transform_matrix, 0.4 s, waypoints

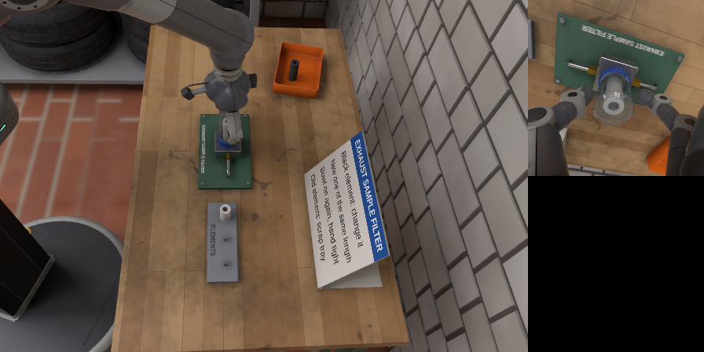R 533 369 968, 0 0 -100, -56 83 0, 58, tips 0 -42 175, 30 122 159, 0 40 178, -30 122 160. Camera 765 -289 1824, -10 53 -84, 95 29 7
matrix: -0.830 -0.558 0.002 0.533 -0.558 0.830 0.003 0.369 -0.003 0.001 -1.000 0.968; gripper: 0.058; thumb: 0.000 -0.042 0.175; index: 0.030 0.122 0.159; middle: 0.000 0.040 0.178; ring: -0.030 0.122 0.160

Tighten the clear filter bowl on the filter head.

matrix: -0.134 -0.991 0.000 0.533 -0.991 0.134 0.002 0.368 -0.002 0.000 -1.000 0.967; index: 0.030 0.126 0.156; middle: 0.000 0.040 0.179; ring: -0.030 0.126 0.155
